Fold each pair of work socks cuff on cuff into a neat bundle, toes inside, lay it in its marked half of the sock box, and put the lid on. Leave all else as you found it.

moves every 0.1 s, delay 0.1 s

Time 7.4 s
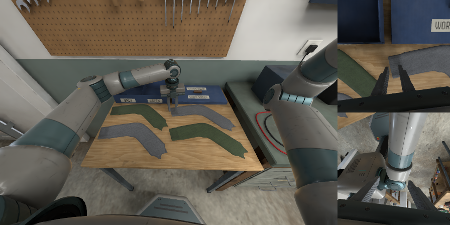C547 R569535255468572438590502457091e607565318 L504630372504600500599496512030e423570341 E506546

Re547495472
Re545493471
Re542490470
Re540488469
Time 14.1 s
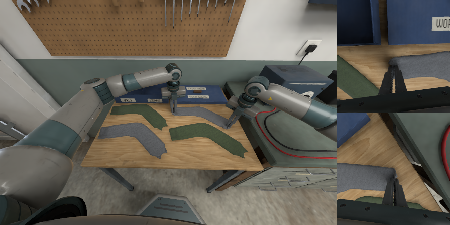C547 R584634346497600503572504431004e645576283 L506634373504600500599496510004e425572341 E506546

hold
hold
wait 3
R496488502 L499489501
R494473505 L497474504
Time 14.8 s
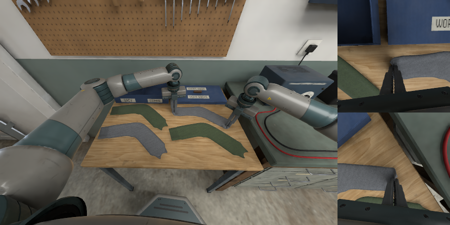C547 R584633346497600503572504431004e645575284 L506633373504600500599496510003e425572341 E506546

R491456507 L494456506500500500495
R489447505 L490445506
R484443504e490468520 L484442504
R478444502e489459521 L478445503
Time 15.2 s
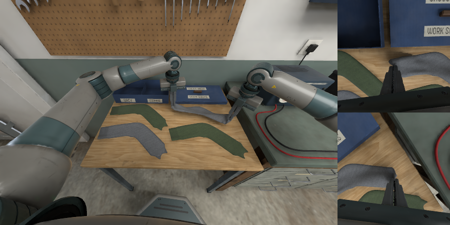C547 R580617348497600503572504431003e642568289 L503616375504600500599496510002e423563342 E506546

R467449500 L466453500
R456456496e478462528 L456461497e464471493
R446469493e473469529 L447472492e453471488
R441481490e471469529 L444480488499499500500e449478485
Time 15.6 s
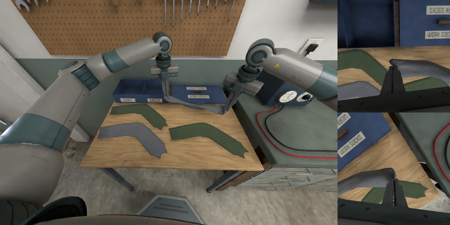C547 R566601347497600503572504430003e635554298 L489602375504600501599496510002e411553339 E506546

R440493487e468480529 L443491484e449493483
R440498487500499501500e464487530 L443495484
R439501485 L441499483500499501500
R438500484500499501500 L440499483
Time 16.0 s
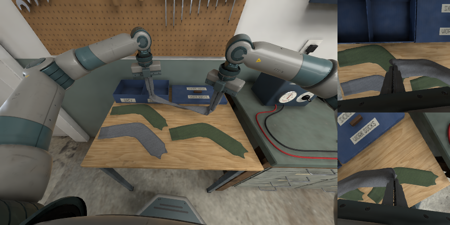C547 R545599343497600503572504431003e624547308 L469599369504600501599496512002e392551332 E506546

R438499483 L440499482
R438498484 L441499482
R438498484 L442499482499499500500
R438499485500499501500 L443500483
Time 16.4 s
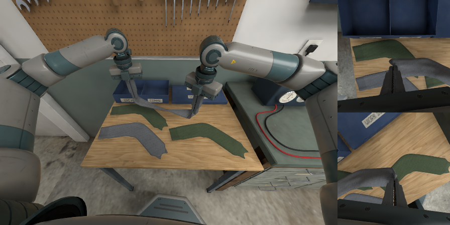C547 R523599337497600503572504431003e607546319 L448599363504600501599496512002e374552321 E506546

R438500485 L443500485
R440500485 L444499487e463500465
R447499485500499500500 L450498487
R458499488 L459498488500499501500
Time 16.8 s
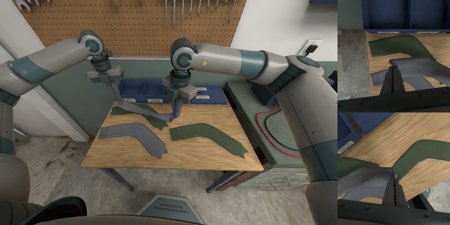C547 R502600332497600503573504432003e587545326 L428600359505600500599495513002e360554308 E506546

R475499492 L475499491
R490499496
L499498498
R501499499500500501500
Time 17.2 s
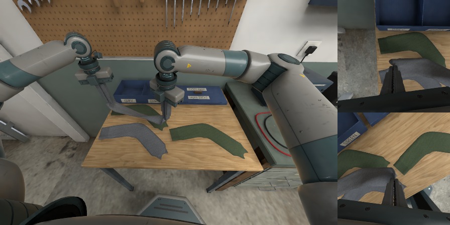C547 R495600330497600503573504432003e581545328 L422600357504600500599496513002e357554303 E506546

hold
hold
hold
R502499499
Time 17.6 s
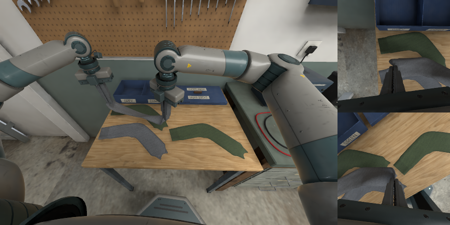C547 R495600330497600503573504432003e581545328 L422600357504600500599496513002e356554303 E506546

R503500499 L502499499
hold
hold
hold
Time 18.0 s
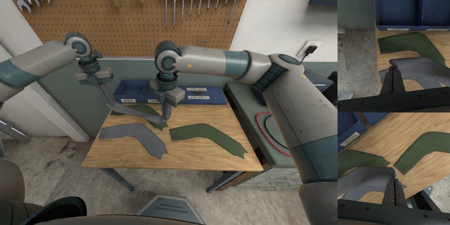C547 R496600330497600503573504432003e581545328 L422600357504600500599496513002e356554303 E506546

hold
hold
R499509493 L499510493
R498520487 L496522486
R496529480 L492531479
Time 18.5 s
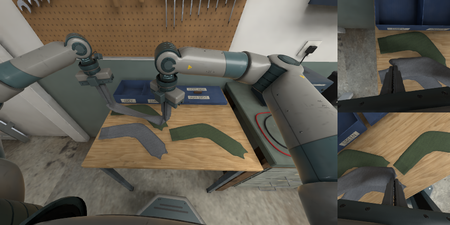C547 R495603329497600503573504432003e581547328 L421604355504600500599496513002e355555301 E506546

R494532475 L489532474500501500500
R492530470 L489530470
R490528467 L490528467
R490526467 L491527467
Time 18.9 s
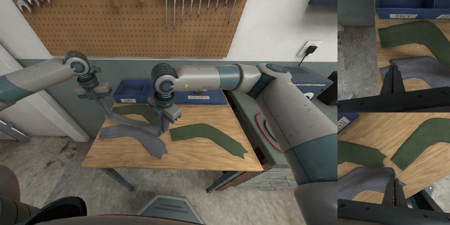C547 R492616318497600503573504432003e578554329 L417617344504600500599496513002e349559293 E506546

R490527468 L491527468
R491530471 L491529471
R491533473e484522501 L491531473
R493532477e486522500 L492530478
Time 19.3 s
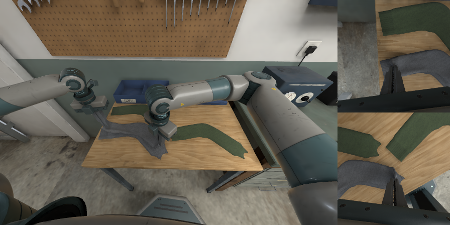C547 R489625309497600503573504432003e572561330 L414626335504600500599496512002e344561283 E506546

R496527481e492519500 L493526482
R501517486 L493516489
R505507488500500501528 L492506494500500500525
R508499489501501502500 L490498498500500498500
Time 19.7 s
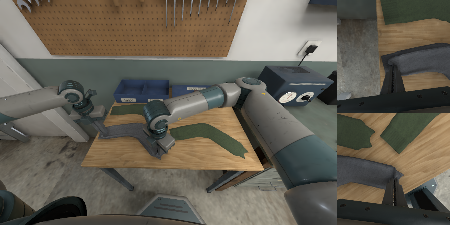C547 R488632303497600503573504432009e570565330 L411633330504600500599496512014e342562278 E506546

R509496491502501503540 L489495499501500497532
R504495499502500502521 L493494502501500497500
R499495508 L498494504
R497496510 L502496504
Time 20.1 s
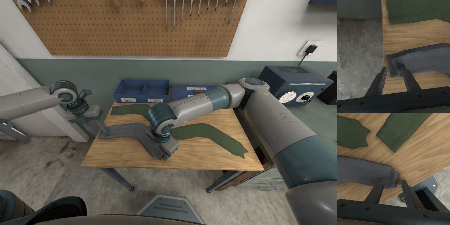C547 R489631304494600505573507432053e572565330 L408631331507600501599493512046e340561274 E506546

hold
hold
hold
R500500498 L500499499
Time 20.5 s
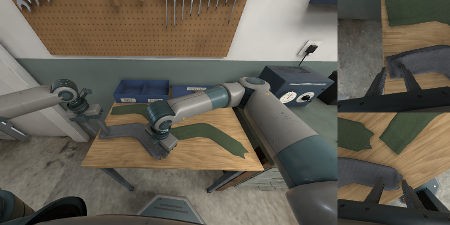C547 R489630304494600505573507432053e572565330 L409631332507600501599493512046e340561275 E506546

R500504497500501500500 L501503500
R500508496 L501507501
R501510497 L502508501
R501508498 L502507500500501500500
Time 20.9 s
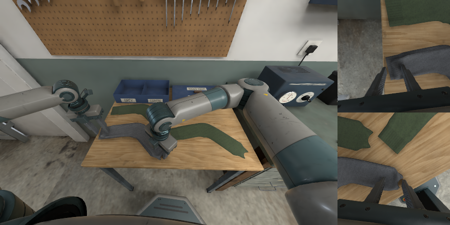C547 R489633304495600505573507432053e572566329 L409633332507600501599493512046e341562275 E506546

R501506499 L501505499
R501504499 L501503499
L501503499
R500503499500500500479 L501503499500500500481
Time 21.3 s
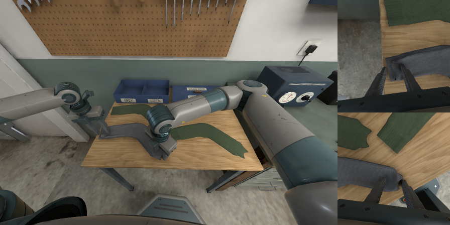C547 R489634304495600505572507432052e572567330 L409634333507600501599493511046e341562276 E506546

R499503501 L503502499
R496502503501500501465 L505502499500500500470
R496502504 L506501499
R496502504500500500493 L506502500499500501494
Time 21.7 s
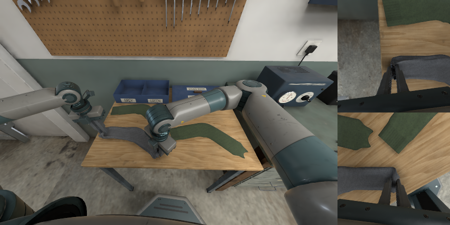C547 R488634305494600506573508432013e571567330 L410634333507600501599492511012e341562277 E506546

R495502505500501500493 L508502500499500500488
R496502505 L508501500
R497502504
hold
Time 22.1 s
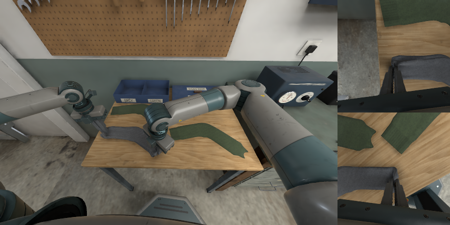C547 R486634307494600505572508431006e570567330 L412634333508600500599492512004e342563279 E506546

hold
hold
R495492503499498499500 L502502499501500499500
R490481507499497498500 L501502500501501497500
R484471511498496498490 L501501499501501495500
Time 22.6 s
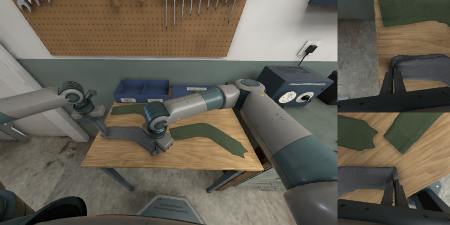C547 R483630308495600504574506433006e568565330 L413634333510600501599490511004e341563278 E506546

R480467514498495498500 L501501499500501493500
R476469516498493497500 L501500499500502492500
R473473518497491495500 L501500499501502491500
R470480521497490494500 L501499498501503491500
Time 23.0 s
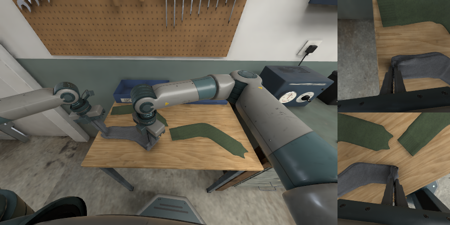C547 R476621314499600501578502438005e559557331 L413634333518598501598482509004e340562273 E506546

R468486523496489494500 L501499498501502491500
R467497523496488493500 L501498499501502492500
R468507520495488492500 L500498499501502493500
R471517516496489492500 L500498499501502494500
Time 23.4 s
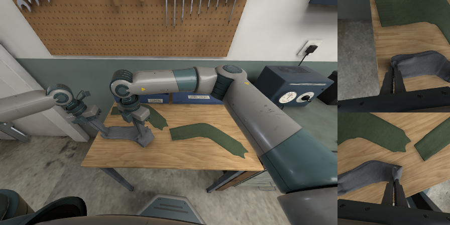C547 R464619322508600495586490450005e543554330 L413633333528596501596472506004e338560268 E506546

R474524513496490493500 L500498499501501495500
R479528510
R483528507 L501499499500500498500
R488520505
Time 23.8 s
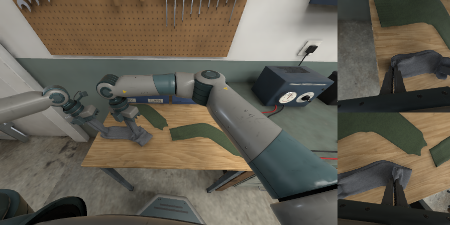C547 R455629326516598492589482458005e530559327 L413633332532595502595468505004e338560266 E506546

R491510505501500501514
R489502506502500503508
R484499508503500505500
R480497509504500507500
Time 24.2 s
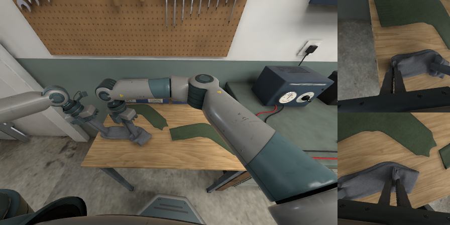C547 R451630328513599494589486458013e527560326 L413633332532595501594468505004e338560266 E506546

R479493509504500508510
R485478505504499509500
R496461501504499508511
R515453493503500506500
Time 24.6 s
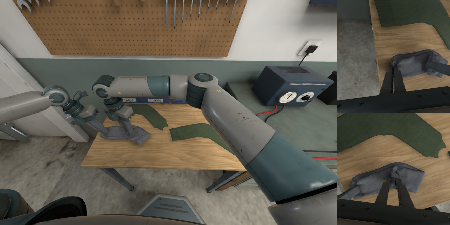C547 R446624331503600498591496458034e529557326 L413633332533595501594467505004e338560266 E506546

R533456486502500504508 L503496499500500501500
R547464483 L509487500500501504500
R556472485 L517475500501503507500
R561479494 L526465500501504510500
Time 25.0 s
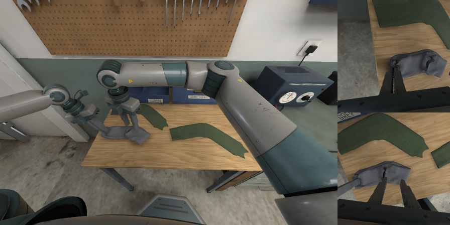C547 R459610326499600501591501458042e545549330 L415630333529596501596471504004e339560269 E506546

R563485502 L534460500501505512500
R564490509 L539462501500507515500
R564493511 L543468502501509517500e539498574
R565494513 L547476500501511519500
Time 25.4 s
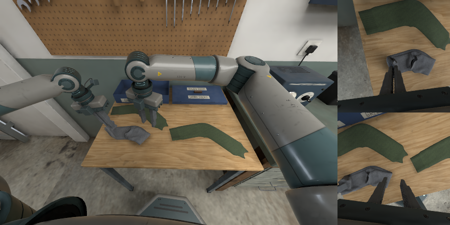C547 R484606329499600500591501458042e566547330 L430616333510600501599491495004e348561290 E506546

R564492515 L549483496501511519500
R563491515 L546492493502512519500e562491572
R560492514 L541500491503513518500
R552493511 L535507490504513517500
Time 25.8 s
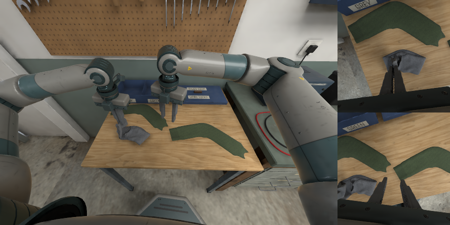C547 R503604334499600500591501458042e587547326 L444613332489599503598511482004e368558316 E506546

R541494508 L532513489503513516500
R525496505 L533519488503510513500e559457538
R512498502 L534524487502507509500e558454532
L532527487501504505500e549469525
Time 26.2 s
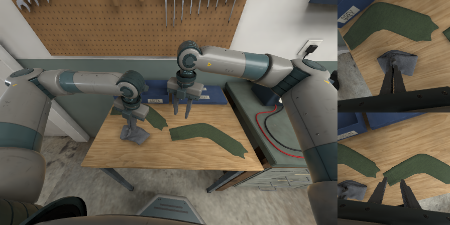C547 R514602337499600500591500458042e597547323 L457621328472596510591529470004e389550331 E506546

R501498499e498503501 L528529488
Re498505501 L520522492499500499500
L514513495499500497515
L513503495499500494509
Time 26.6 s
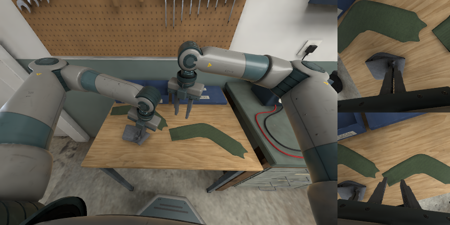C547 R514602337500600500591500458042e596548323 L463628325472596509591529469010e400551335 E506546

L516500493497500491500
L519499491496500488500
L521498490495501487512
L515490493495507487500
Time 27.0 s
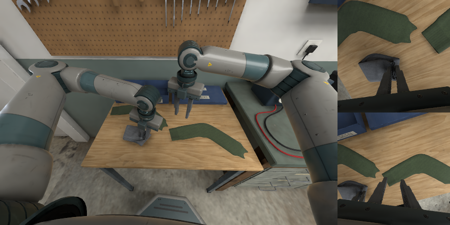C547 R514602337500600500591500458042e597548324 L470628323485599505593516468018e397553335 E506546

L507482496495513488518
L498480499496517490500
L493483501497519492511
L491489502498521496500
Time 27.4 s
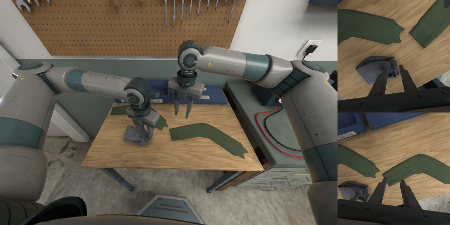C547 R514602337500600500591500458042e597548324 L470622322498600501587502450047e388552330 E506546

L492493502499522498511
L493496503499523500500
L494497504500523500511
L493497504500523500500
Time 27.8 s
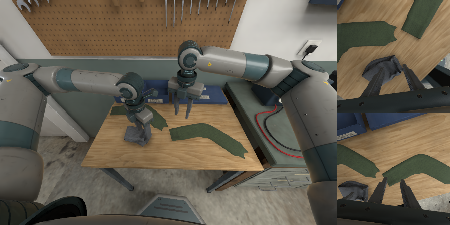C547 R514602337500600500591500458042e597548324 L467621324500600500569500428069e383552327 E506546

L491498503500522500511e492496494
L490498503500522501500e492497495
L490499504500522501511
L491499504500523500500
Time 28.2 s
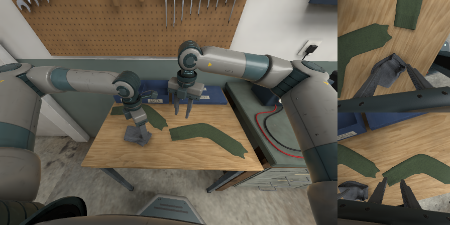C547 R514603337500600500591500458042e597548324 L464621325500600500547500412091e380552325 E506546

L491500504500523500512
L492499503501523500500
L493499503501522500511
L494499502501522500500
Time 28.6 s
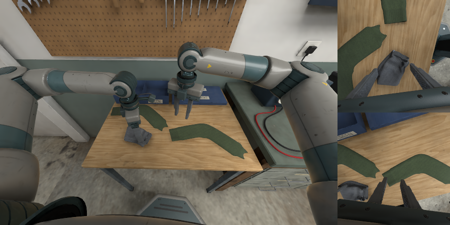C547 R514603337500600500591500458042e597549324 L461621327500600500520500402114e376553323 E506546

L495499501500522500505
L494501502500523500500
L494502502500523500504
L494503502500522500500
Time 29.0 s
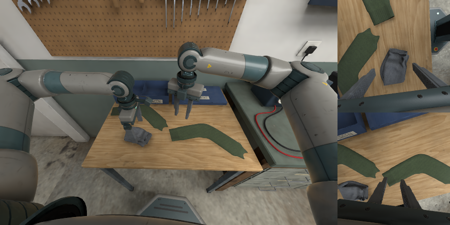C547 R514603337500600500591500458042e597549324 L458622328500600500491500400123e374553321 E506546

L496504501500522500505
L498505500500522500500
L500505500500521500500
L500503500501515501500
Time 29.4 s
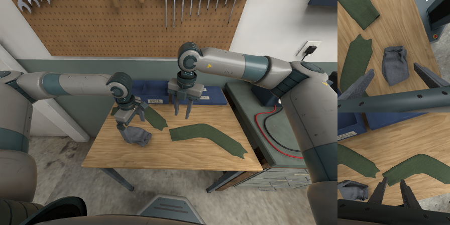C547 R514603337500600500591500458042e597549324 L457624329500600500462500407128e373555320 E506546

hold
L501499499
L501499498500500500500
hold
L500500499500499500500
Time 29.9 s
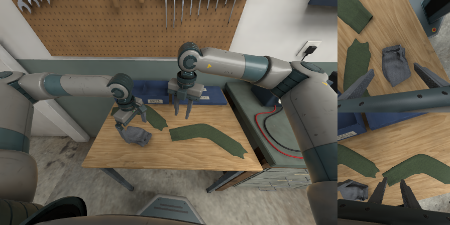C547 R514603337500600500591500458042e597549324 L457624328500600500459500409128e373555320 E506546

L499505498500494500500
L497511497500489500500
L497518497500489500500
L497521498500491500500
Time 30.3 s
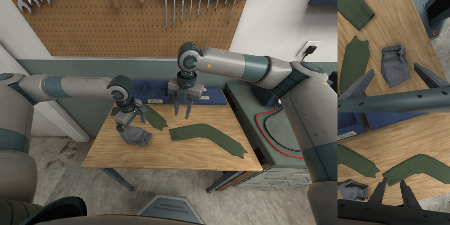C547 R514603337500600500591500458042e597549324 L456628328500600500468500405128e372558320 E506546

L498521499
L499518500500498500460
L500512500500499500460
L501506500501500500460
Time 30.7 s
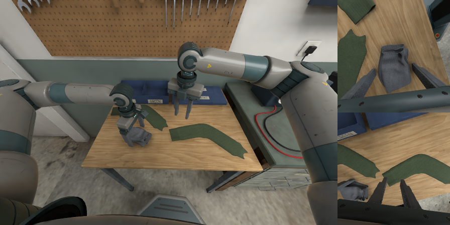C547 R514603337500600500591500458042e597549324 L456635328500600500472500404088e372562319 E506546

L501502499501500500490
L501502499500500500490
L501502499500500500490
L501502499499500500490
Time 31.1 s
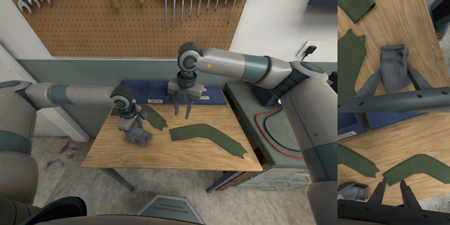C547 R514603337500600500591500458042e597549324 L456635329500600501472501404066e372562319 E506546

L500502498499500500490
L500502498499500500490
L500502498499500500490
hold
L500502498499500500490
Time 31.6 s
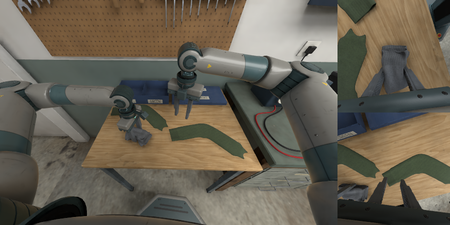C547 R514603337500600500591500458042e597549324 L456635329500600501472501404056e372562319 E506546

L500502498499500501490
L500502498499500501490
L500502498499500501490
L500502498499500500490
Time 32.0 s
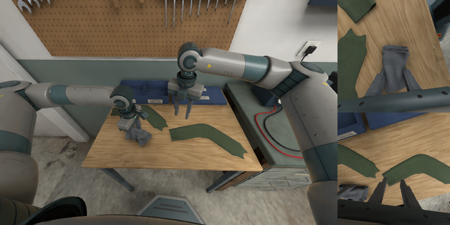C547 R514603337500600500591500458042e597549324 L456635329500600501472501404037e372562319 E506546

L500502498499500500490
L500502498499500500490
L500502498499500500490
L500502498499500500490
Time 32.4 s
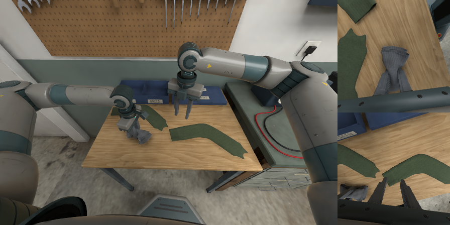C547 R514603337500600500591500458042e597549324 L456635329500600501472501404020e372562319 E506546

L500502498499500500490
L500502498499500500492
L500502498499501501492
L500502498499501501492
hold
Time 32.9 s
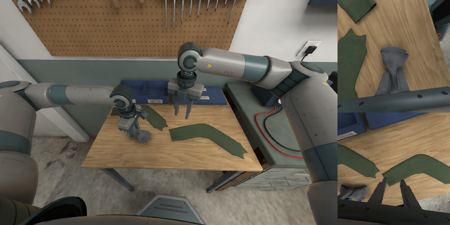C547 R514603337500600500591500458042e597549324 L456635329500600501472500404015e372562319 E506546

L500502498500500500500
L500498499
L499487503
L497474511
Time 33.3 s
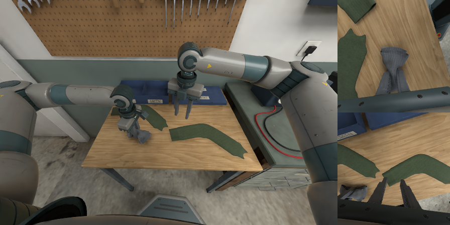C547 R514603337500600500591500458042e597549324 L456635329500600501472501404015e372562319 E506546

L495463524499499500500
L492459535499497500500
Re500500500 L489462544500496500500e500478500
L487468549500495500500
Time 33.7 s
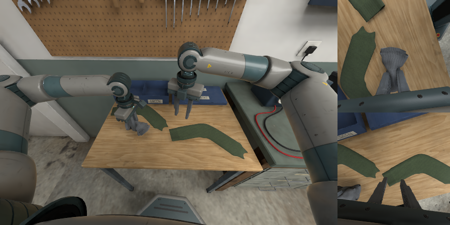C547 R514603337500600500591500458042e597549324 L453621340500600500475500403015e371554318 E506546

L485474551501495501500
L484478553501495501500
L484482555501495501500
L483485557501495500500
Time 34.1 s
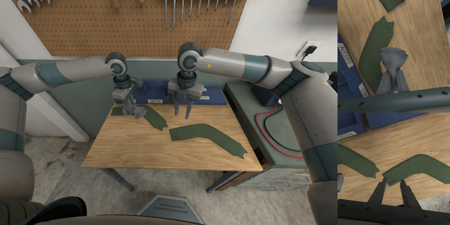C547 R514603337500600500591500458042e597548324 L448614357500600499480500402015e372550319 E506546

L481489558501494500500e515494511
L480492559501494501500
L480495560501494501500
L481497561501494501500
